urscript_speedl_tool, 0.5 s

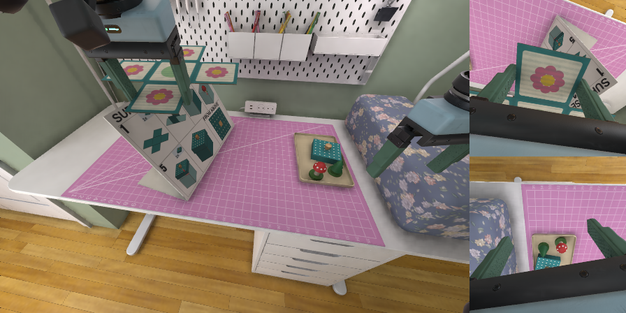R 307 227 199, 0 100 0, -100 0 -9, 110. L -129 131 278, 2 97 23, -100 0 8, 86. Base. Camera 467, 0 71 70, 100 0 0

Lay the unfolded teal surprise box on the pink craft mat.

speedl(in_tool([0.000, 0.000, 0.000, 0.00, 0.00, 0.00]), a=5) # right
rq_move(0) # right
speedl(in_tool([0.000, 0.000, 0.000, 0.00, 0.00, 0.00]), a=5) # left
rq_move(68) # left
set_base([0.002, -0.140, 0.125])
